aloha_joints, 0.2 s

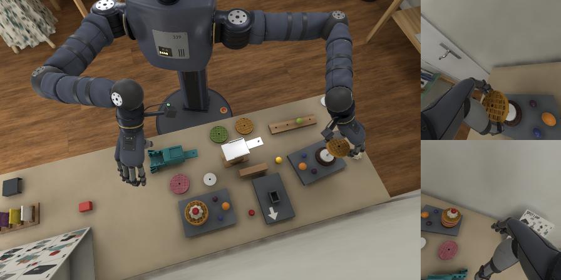R joints 98 15 -73 91 -118 99 -110, 568 10 261, 0 0 -100, 100 0 0, 96, tips 15 -12 123, 21 106 124, 4 106 125, -13 107 122, -28 104 102. L joints 87 101 -83 107 57 -82 72, 393 627 136, 0 0 -100, -43 -90 0, 71, tips 16 -4 125, 24 -90 125, 6 -90 125, -10 -43 56, -22 -42 51. Torso joints 603. Camera 746 233 932, -37 -6 -92, -13 99 -2
[1.526, 1.767, -1.444, 1.875, 0.994, -1.437, 1.259, 0.74, 0.016, -0.004, 0.125, 0.024, -0.090, 0.125, 0.006, -0.090, 0.125, -0.010, -0.043, 0.056, -0.022, -0.042, 0.051, 1.712, 0.255, -1.276, 1.595, -2.059, 1.721, -1.912, 1.00, 0.015, -0.012, 0.123, 0.021, 0.106, 0.124, 0.004, 0.106, 0.125, -0.013, 0.107, 0.122, -0.028, 0.104, 0.102, 0.603]

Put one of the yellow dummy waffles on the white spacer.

[1.512, 1.771, -1.462, 1.879, 0.985, -1.412, 1.276, 0.58, 0.017, -0.017, 0.125, 0.023, -0.083, 0.126, 0.006, -0.084, 0.125, -0.010, -0.043, 0.056, -0.021, -0.041, 0.052, 1.712, 0.254, -1.276, 1.595, -2.059, 1.721, -1.912, 1.00, 0.015, -0.012, 0.123, 0.021, 0.106, 0.124, 0.004, 0.106, 0.125, -0.013, 0.107, 0.122, -0.028, 0.104, 0.102, 0.603]
